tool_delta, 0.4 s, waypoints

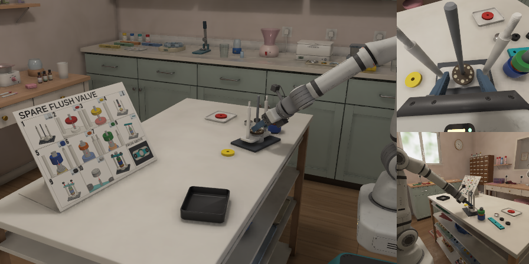R 240 523 1442, -53 67 52, 70 0 72, 60. Base. Camera 597, 0 35 93, 100 0 0

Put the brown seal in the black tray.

R499499518500500500500 B500500500
